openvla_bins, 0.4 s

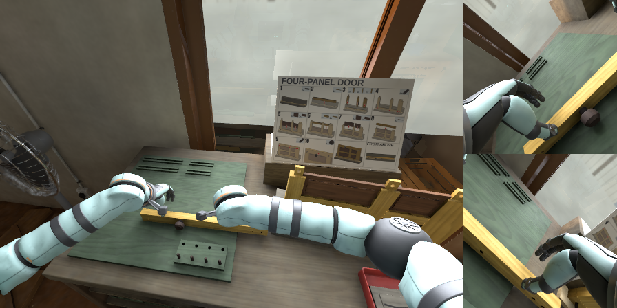R 11 185 619, 3 77 63, 16 -63 76, 44, tips 13 11 105, 20 68 105, 6 68 106. L -208 166 648, 2 78 63, -16 63 -76, 44, tips 13 -11 105, 20 -68 105, 5 -68 106. Base. Head 14 36. Camera 1461, -3 -77 -63

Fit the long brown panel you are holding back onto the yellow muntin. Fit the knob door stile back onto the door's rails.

128 128 128 128 128 128 141 128 128 128 128 128 128 128 128 128 127 129 129 128 128 128 141 128 128 128 128 128 128 128 128 128 128 128 128 128 128
